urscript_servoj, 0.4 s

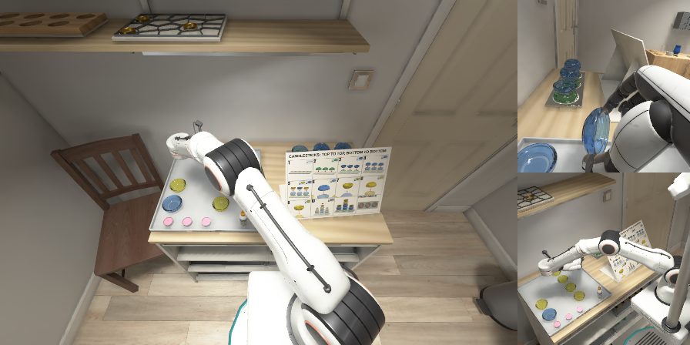R joints -40 61 63 -90 118 129, 672 220 132, 42 -40 -81, -30 -91 30, 54, tips 21 15 176, 21 116 178, 9 64 89, -14 61 79, -31 59 72. Torso joints 586. Base. Head 0 50. Camera 19 159 828, 64 0 -77, 0 -100 0
servoj([-0.7024, 1.0611, 1.1067, -1.5625, 2.0611, 2.2524])
rq_move(154)
set_thumb([0.021, 0.015, 0.176])
set_index([0.021, 0.116, 0.178])
set_middle([0.009, 0.064, 0.089])
set_ring([-0.014, 0.061, 0.079])
set_little([-0.031, 0.059, 0.072])
set_torso([0.586])
set_base([0.000, 0.000, 0.0000])
set_head([-0.0012, 0.8808])

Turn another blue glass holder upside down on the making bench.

servoj([-0.6072, 1.1266, 1.0494, -1.5733, 2.0821, 2.4689])
rq_move(183)
set_thumb([0.021, 0.028, 0.176])
set_index([0.022, 0.104, 0.177])
set_middle([0.009, 0.063, 0.089])
